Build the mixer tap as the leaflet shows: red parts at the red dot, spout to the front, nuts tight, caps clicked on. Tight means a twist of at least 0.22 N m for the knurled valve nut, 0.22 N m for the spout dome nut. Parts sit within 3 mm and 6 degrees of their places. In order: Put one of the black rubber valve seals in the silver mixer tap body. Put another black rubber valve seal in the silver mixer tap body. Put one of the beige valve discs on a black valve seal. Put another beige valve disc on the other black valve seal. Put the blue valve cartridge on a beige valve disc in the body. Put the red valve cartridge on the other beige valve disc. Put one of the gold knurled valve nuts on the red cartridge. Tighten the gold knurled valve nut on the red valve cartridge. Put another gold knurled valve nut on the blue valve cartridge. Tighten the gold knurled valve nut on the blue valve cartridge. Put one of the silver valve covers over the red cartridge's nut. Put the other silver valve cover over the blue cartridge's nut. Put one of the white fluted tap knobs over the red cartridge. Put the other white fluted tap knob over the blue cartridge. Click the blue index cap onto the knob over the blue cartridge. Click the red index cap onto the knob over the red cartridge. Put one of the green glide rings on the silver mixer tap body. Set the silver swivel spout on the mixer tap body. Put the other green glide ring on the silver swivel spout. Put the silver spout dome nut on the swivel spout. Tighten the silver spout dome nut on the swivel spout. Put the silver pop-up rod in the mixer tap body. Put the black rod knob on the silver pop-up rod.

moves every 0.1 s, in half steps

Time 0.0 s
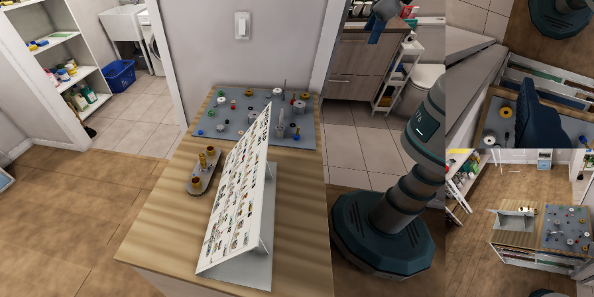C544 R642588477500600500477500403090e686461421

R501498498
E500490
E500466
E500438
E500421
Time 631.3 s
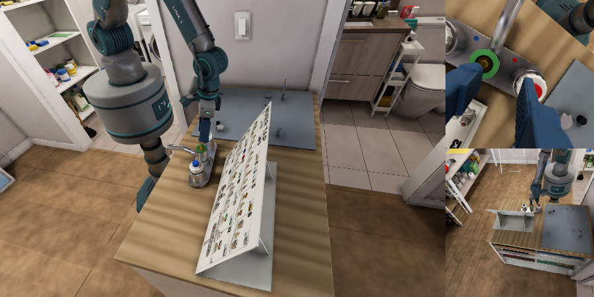C544 R470625399477597504489493599042e439486431

R507500527499464496500
R507498528501464494500
R505498528502464494500
R506498527499464496500
R506498528500464496500
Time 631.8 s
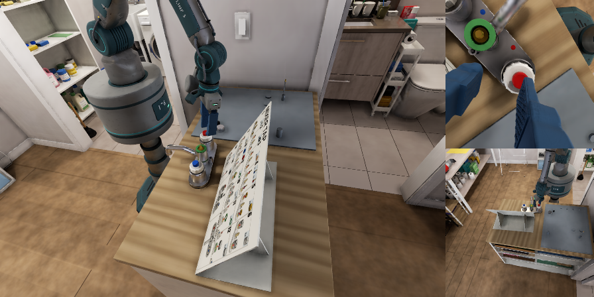C544 R472625406481598497457494590042e440483437

R506498529501464494500
R507498527501464494500
R506498528503464495500
R507498528502464497500
R505498528501464496500
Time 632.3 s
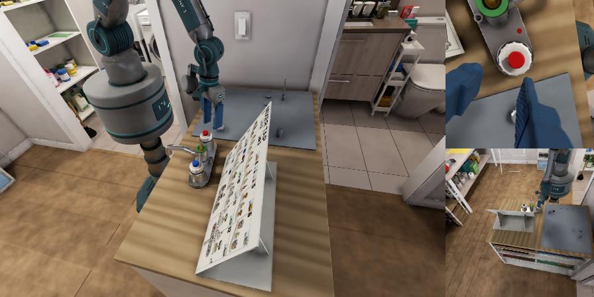C544 R474626413487599494429495571042e439481442

R506500528503464494500
R504500529503464495500
R507498528504464495500
R507498529504464495500
R507500528503466498500
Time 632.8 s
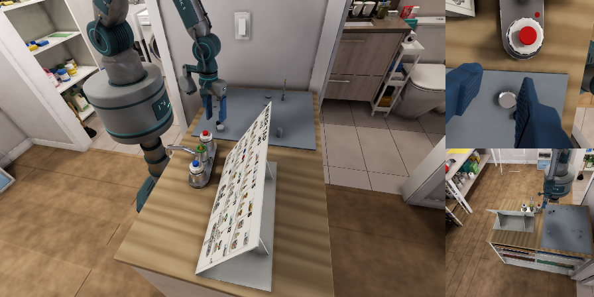C544 R476626420494600493410497543042e439479446

R505504529504466498500
R506506528505464496500
R504510524505464496500
R502512522505464496500
R503516522505464497500
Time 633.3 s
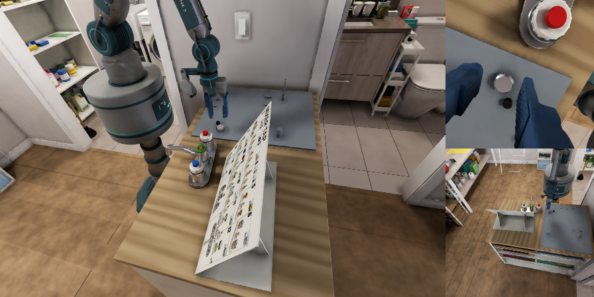C544 R478629426498600496401498512042e440479447

R503520520506464497500
R501522514504464498500
R500524512504466498500
R501524510504470498500
R501524510504474498500
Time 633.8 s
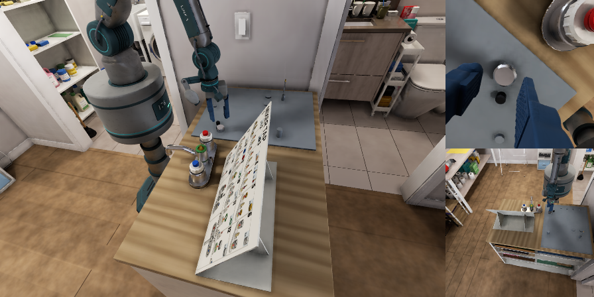C544 R478636430500600499402500481042e444483446

R501522508502484498500
R498520508
R498520508500500500500
R498518508
R499516506
